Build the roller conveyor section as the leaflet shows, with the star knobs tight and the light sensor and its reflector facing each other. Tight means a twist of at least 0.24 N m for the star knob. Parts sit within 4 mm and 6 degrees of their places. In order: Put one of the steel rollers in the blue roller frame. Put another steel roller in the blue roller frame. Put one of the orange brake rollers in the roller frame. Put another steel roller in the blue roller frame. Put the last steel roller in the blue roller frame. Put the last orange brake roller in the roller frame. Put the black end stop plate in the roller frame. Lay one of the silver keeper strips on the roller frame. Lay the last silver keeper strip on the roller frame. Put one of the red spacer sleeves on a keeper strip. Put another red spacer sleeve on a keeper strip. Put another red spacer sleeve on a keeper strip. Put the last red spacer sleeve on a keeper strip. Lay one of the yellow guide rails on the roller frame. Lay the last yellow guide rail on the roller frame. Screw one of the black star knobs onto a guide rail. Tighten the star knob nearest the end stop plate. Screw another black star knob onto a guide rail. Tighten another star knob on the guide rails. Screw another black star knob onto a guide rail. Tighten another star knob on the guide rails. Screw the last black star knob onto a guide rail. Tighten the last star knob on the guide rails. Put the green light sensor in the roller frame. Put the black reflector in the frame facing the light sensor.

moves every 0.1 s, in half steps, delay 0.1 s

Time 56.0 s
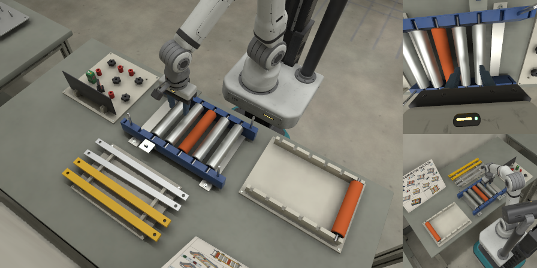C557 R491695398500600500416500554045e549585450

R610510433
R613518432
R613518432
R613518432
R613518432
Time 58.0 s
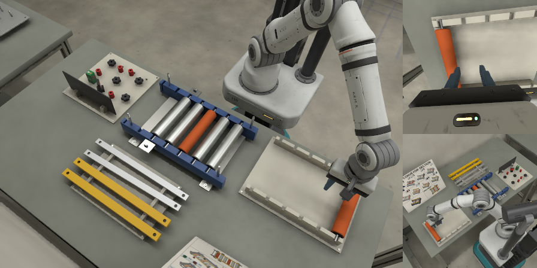C557 R606705330499600500417499555045e581600409

R553502467
R529502482
R513500492
R505500497
hold
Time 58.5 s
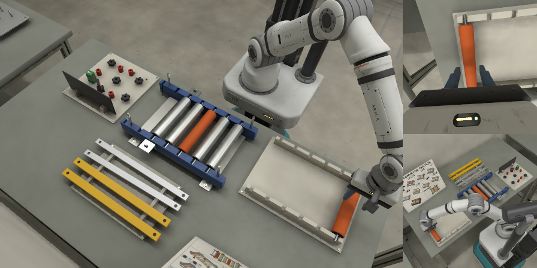C557 R617706324499600500417500555045e587606403

hold
hold
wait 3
R499518497
R499538497
R499552497
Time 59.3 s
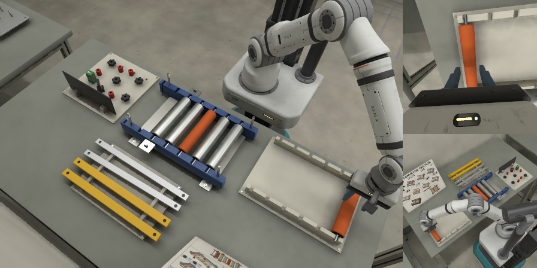C557 R617710324500600500416500555045e588607402

R500554500
R500544500
R500530500
R500514500
hold
